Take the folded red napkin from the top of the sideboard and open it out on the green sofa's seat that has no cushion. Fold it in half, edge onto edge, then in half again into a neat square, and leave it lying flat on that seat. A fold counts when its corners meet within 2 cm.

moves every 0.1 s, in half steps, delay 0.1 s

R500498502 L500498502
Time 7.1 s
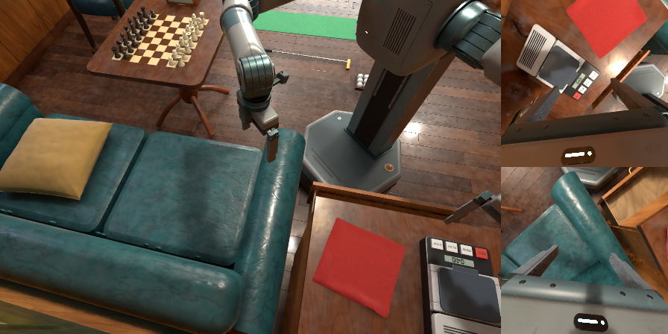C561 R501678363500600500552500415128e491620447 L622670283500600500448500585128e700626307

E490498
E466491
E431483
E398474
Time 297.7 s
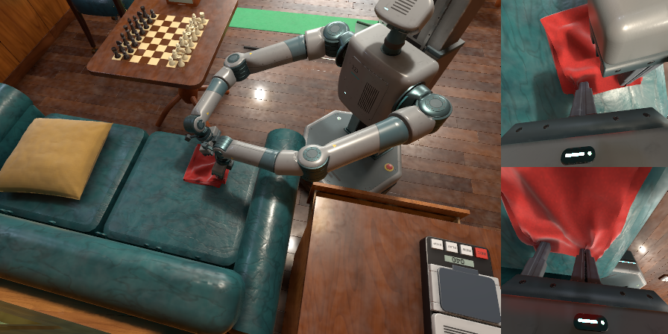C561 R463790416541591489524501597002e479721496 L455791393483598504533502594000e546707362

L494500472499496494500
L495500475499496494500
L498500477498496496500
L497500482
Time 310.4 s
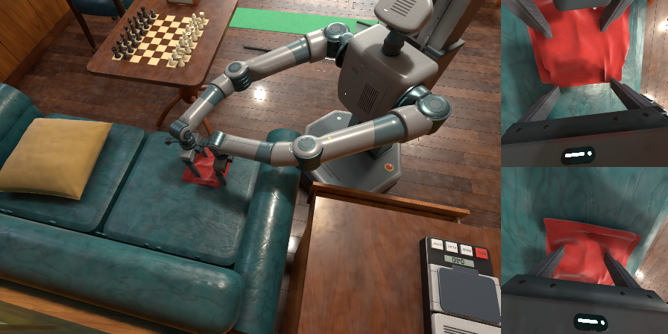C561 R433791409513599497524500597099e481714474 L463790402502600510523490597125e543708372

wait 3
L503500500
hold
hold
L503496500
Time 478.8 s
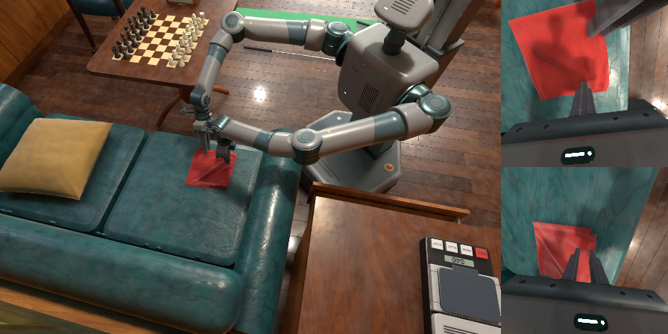C561 R437789428497591459521540589023e478691523 L464786414496600501521500598000e541702376

R503506500 L506508521
L505506512
R502502501 L504504508
hold
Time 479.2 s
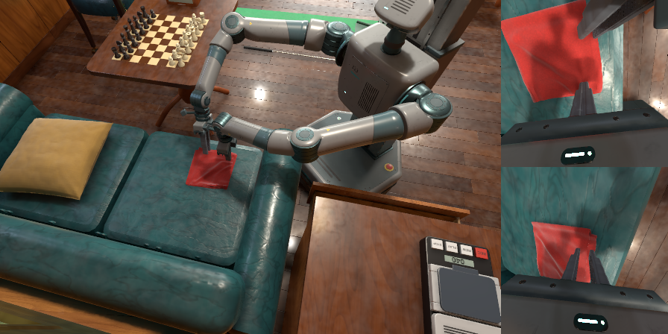C561 R437789428497591459521541589022e478691523 L464788417496600501522500598000e541703377

hold
hold
R503502500500500500503
R503502500500500500503
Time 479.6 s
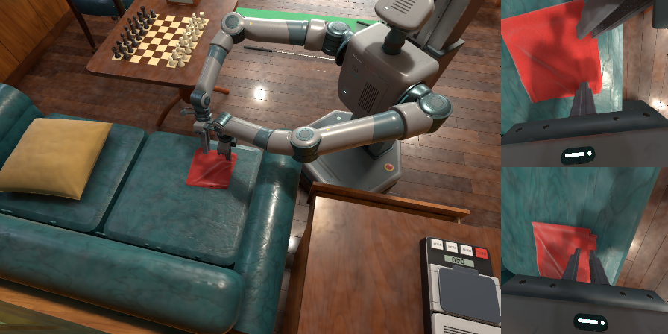C561 R437789428497591459521541589025e478691523 L464788417496600501522500598000e541703378

hold
R502502501
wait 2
L503498500
L503500503
L505504507
L505508509
L507508511
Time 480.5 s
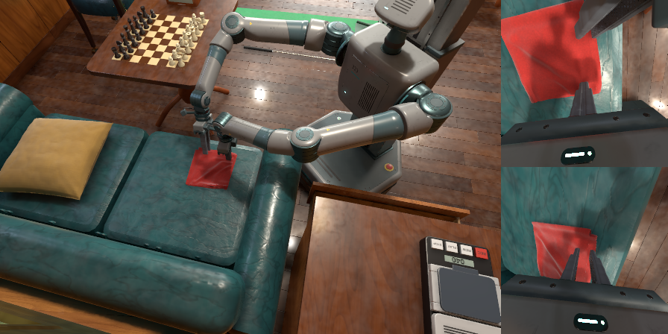C561 R437789428497591459521541589025e478691523 L465788418496600501522500598000e541704378

L507508511
L508506512
L508506512
L508504512
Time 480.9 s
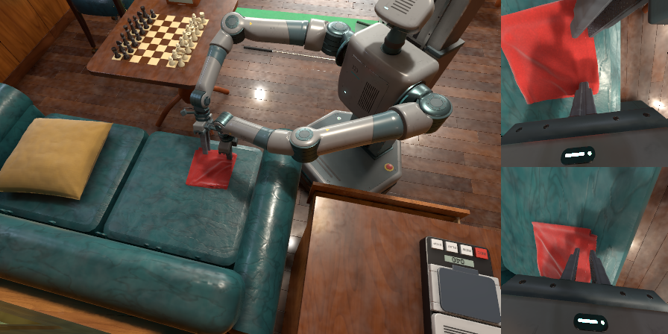C561 R437789428497591459521541589025e478691523 L465790419496600501522500598000e541705378

L507502511
L505504509
L503504505
L503504503
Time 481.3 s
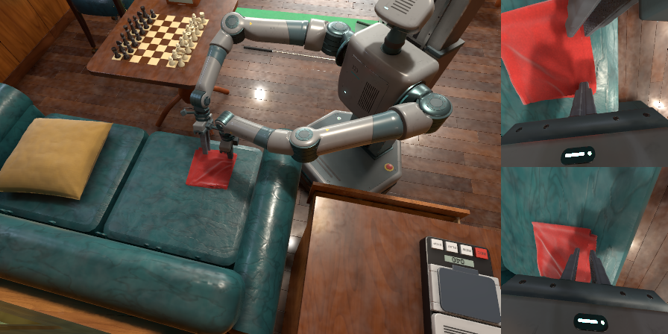C561 R437789428497591459521541589025e478691523 L466791421496600501522500598000e541705379

L503502500
L503502500
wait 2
L504502501
L506502499
L508502499
L510502500
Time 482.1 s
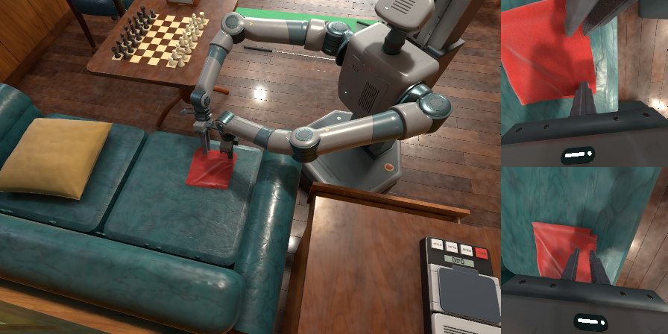C561 R437789428497591459521541589025e478691523 L466791421496600501522500598000e541705379

L511502499
L511502499
L511502499
L510502498
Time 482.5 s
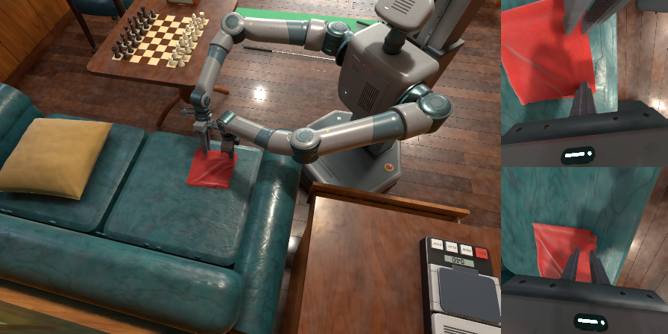C561 R437789428497591459521541589025e478691523 L468791421496600501522500598000e541705377

hold
hold
hold
hold
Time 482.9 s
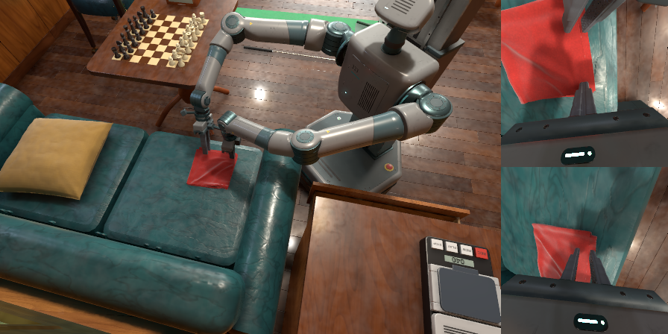C561 R437789428497591459521541589025e478691523 L468791421496600501522500598000e541705376

L504500498
hold
L504498498
hold
L504496498
L503494500
L503492500
L501490498
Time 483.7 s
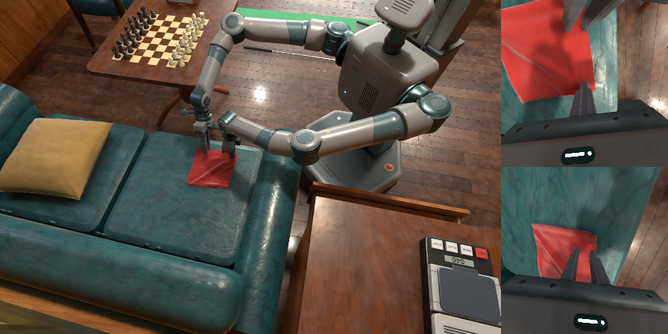C561 R437789428497591459521541589025e478691523 L469791421496600501522500598000e541705376

L498486496
L493482489
L490476484
L490476484
